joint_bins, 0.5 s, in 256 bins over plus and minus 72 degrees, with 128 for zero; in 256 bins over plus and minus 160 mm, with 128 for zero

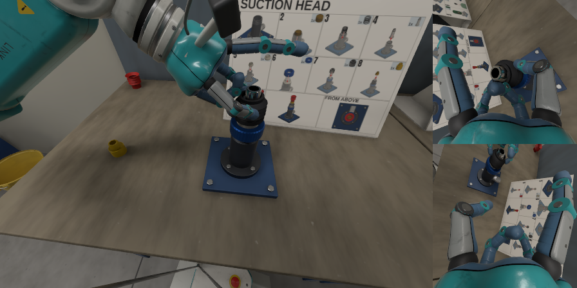R joints 64 83 -63 127 110 -42 64, 398 -182 284, 18 69 -71, 97 -25 0, 56, tips 0 -35 123, 87 0 115, 0 34 123, 17 0 79. L joints 25 30 -37 125 -126 68 -101, 366 31 169, 22 -74 -63, -96 -28 0, 44, tips 0 28 123, 88 0 115, 0 -29 124, 17 0 79. Torso joints 491. Base. Head 16 48. Camera 151 22 302, 64 18 -74, 27 -96 0

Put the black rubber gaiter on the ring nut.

128 128 128 128 128 128 128 112 128 128 128 128 128 128 128 128 128 128 128 128 127 128 128 129 128 128 128 58 128 128 128 128 128 128 128 128 128 128 128 128 128 128 128 128 128 128
